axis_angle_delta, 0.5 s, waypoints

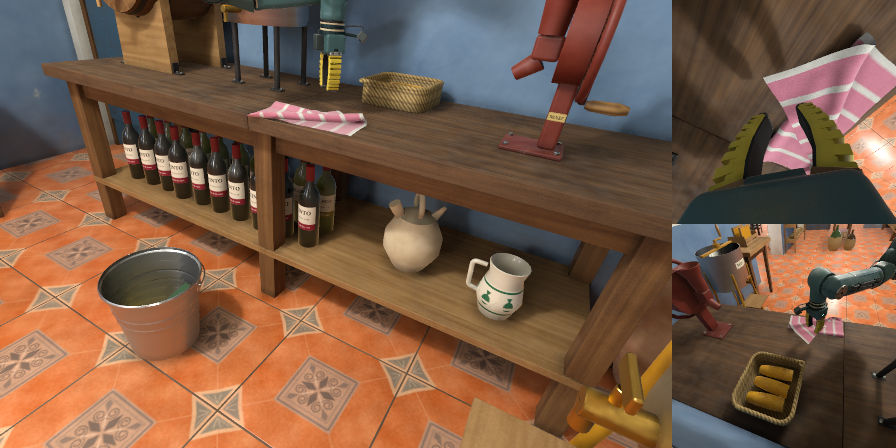R 117 235 774, 0 0 -100, 99 -16 0, 35. Base. Camera 1064 -292 980, -73 45 -51, 49 87 7

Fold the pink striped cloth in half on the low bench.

position: 0.6 5.2 -0.4; rotation: 0.01 0.01 1.00 14.3; gripper: 3.5
base: 0.0 0.0 0.0
